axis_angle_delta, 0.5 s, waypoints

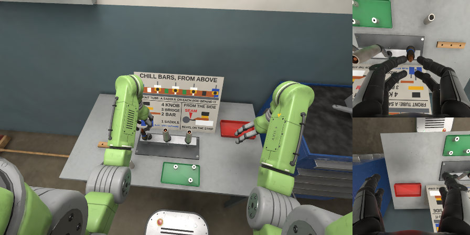R 439 -292 1042, 0 0 -100, 0 100 0, 126, tips 18 -74 147, 18 74 147, -18 74 147, -18 -74 147. L 494 201 987, 1 0 -100, -1 100 0, 19, tips 18 19 145, 18 -17 145, -18 -16 145, -18 15 145. Base. Head 5 55. Camera 105 6 1634, 57 5 -82, 9 -100 0

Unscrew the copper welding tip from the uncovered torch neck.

right position: 0.0 0.0 0.0
left position: 0.0 0.0 -0.5; rotation: 0.19 -0.69 0.70 0.1; gripper: 2.5; thumb: 0.0 0.1 0.2; index: 0.0 -0.5 0.3; middle: 0.0 -0.3 0.2; ring: 0.0 0.4 0.2
base: 0.0 0.0 0.0
head: 0.1 0.0
